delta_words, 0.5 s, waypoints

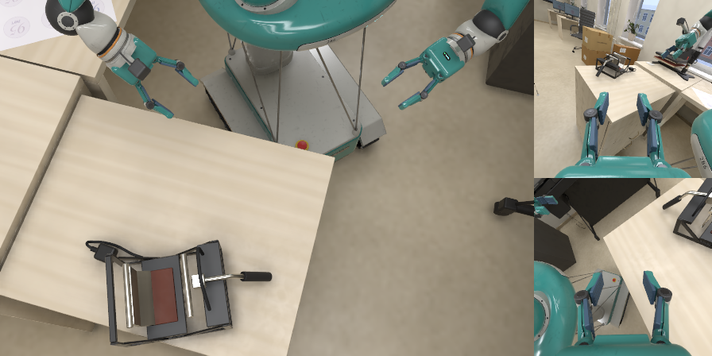R -164 827 474, 64 73 -24, -62 31 -72, 64. L 259 867 508, -82 13 -56, -58 -24 78, 46. Camera 1079, 0 94 35, 100 0 0

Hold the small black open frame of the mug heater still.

R right 26 down 74 near 149 tipnear 1 cw 23 tipleft 26 L left 74 down 100 near 52 tipnear 2 ccw 1 tipright 17
